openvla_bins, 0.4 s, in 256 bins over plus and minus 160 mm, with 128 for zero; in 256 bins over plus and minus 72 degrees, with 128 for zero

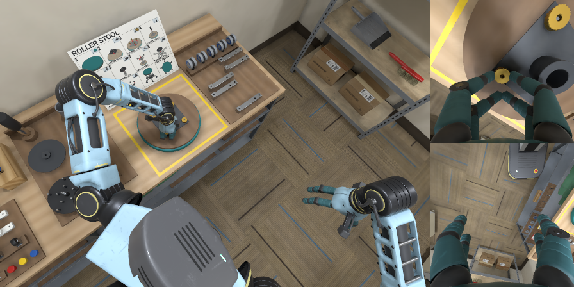R 325 181 684, -9 35 93, -86 -51 11, 112, tips 19 -66 131, 19 66 131, -19 66 131, -19 -66 131. L -204 -50 1084, -9 35 93, 15 -92 36, 20, tips 19 18 131, 19 -18 131, -19 -7 127, -19 7 127. Base. Camera 1861, 9 -35 -93

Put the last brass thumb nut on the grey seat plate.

128 128 128 128 128 128 255 128 128 128 128 128 128 128 128 128 128 128 128 121 136 124 120 158 208 12 128 128 128 128 128 128 128 128 128 128 128 128 128 128 128
